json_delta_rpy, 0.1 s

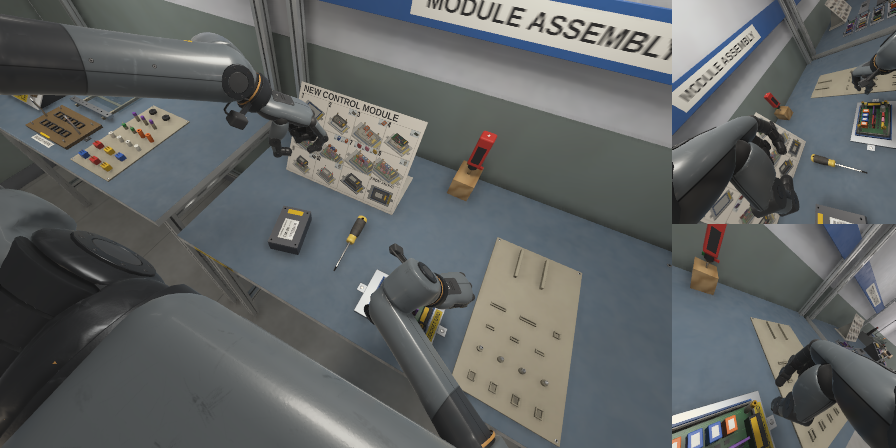R 449 -61 990, 9 -6 -99, 65 -75 10, 6, tips 17 31 124, 25 62 125, 6 43 74, -13 40 66. L 488 329 1224, 0 0 -100, -76 65 0, 16, tips 18 -24 108, 26 -69 109, 6 -44 75, -13 -40 67. Base. Head 29 56. Camera 113 35 1650, 49 27 -83, 48 -88 0

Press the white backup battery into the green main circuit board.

{"right": {"position": {"x": -1.9, "y": 3.5, "z": -3.1}, "rotation": {"roll": 0.0, "pitch": 0.0, "yaw": 3.5}, "grip": 0.00, "thumb": {"thumb_x": 0.0, "thumb_y": 5.0, "thumb_z": -1.0}, "index": {"index_x": 0.0, "index_y": -5.0, "index_z": -1.0}, "middle": {"middle_x": 0.0, "middle_y": 0.0, "middle_z": -1.1}, "ring": {"ring_x": 0.1, "ring_y": 0.0, "ring_z": -1.1}}}
